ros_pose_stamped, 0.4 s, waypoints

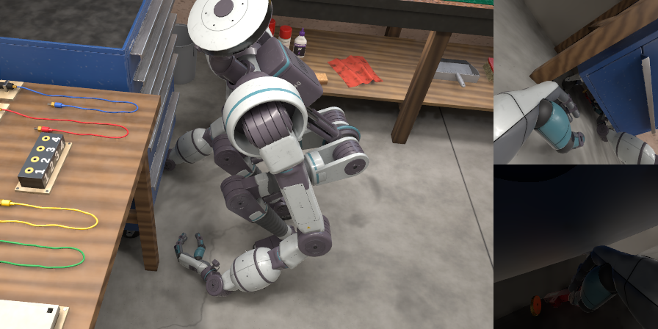R 655 -508 46, 92 11 -37, 30 -79 53, 3, tips 20 42 153, 30 56 149, 5 75 155. L 372 37 82, -17 -99 -1, -97 16 17, 34, tips 21 -31 153, 30 -85 155, 6 -85 155. Base. Camera 506 1203 1734, -20 -67 -72, -98 21 7
right_pose: {position: {x: 0.6548, y: -0.5077, z: 0.0462}, orientation: {x: 0.774, y: 0.291, z: 0.545, w: 0.137}}
right_gripper: {position: 0.0034}
right_thumb: {thumb_x: 0.0204, thumb_y: 0.0420, thumb_z: 0.1531}
right_index: {index_x: 0.0298, index_y: 0.0563, index_z: 0.1494}
right_middle: {middle_x: 0.0052, middle_y: 0.0755, middle_z: 0.1550}
left_pose: {position: {x: 0.3720, y: 0.0365, z: 0.0819}, orientation: {x: 0.503, y: -0.501, z: 0.408, w: 0.575}}
left_gripper: {position: 0.0336}
left_thumb: {thumb_x: 0.0212, thumb_y: -0.0312, thumb_z: 0.1531}
left_index: {index_x: 0.0301, index_y: -0.0852, index_z: 0.1548}
left_middle: {middle_x: 0.0056, middle_y: -0.0851, middle_z: 0.1549}
base: {forward: 0.0000, left: 0.0000, turn_left: 0.000}

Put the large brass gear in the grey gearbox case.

right_pose: {position: {x: 0.6474, y: -0.4994, z: 0.0459}, orientation: {x: 0.774, y: 0.291, z: 0.546, w: 0.137}}
right_gripper: {position: 0.0000}
right_thumb: {thumb_x: 0.0181, thumb_y: 0.0619, thumb_z: 0.1461}
right_index: {index_x: 0.0297, index_y: 0.0548, index_z: 0.1487}
right_middle: {middle_x: 0.0071, middle_y: 0.0563, middle_z: 0.1464}
left_pose: {position: {x: 0.3720, y: 0.0365, z: 0.0818}, orientation: {x: 0.503, y: -0.501, z: 0.407, w: 0.575}}
base: {forward: 0.0001, left: 0.0001, turn_left: 0.001}
